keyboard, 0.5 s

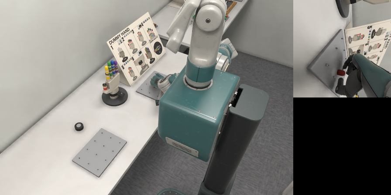R 89 1028 1109, 40 70 59, -83 -1 56, 17, tips 17 25 106, 17 70 108, 6 43 74, -10 41 66, -22 39 59. Base. Camera 1809, 0 71 70, 100 0 0

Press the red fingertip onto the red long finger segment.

> d1 f2 w1 x8 thumb 1 5 -1 index 1 -7 0
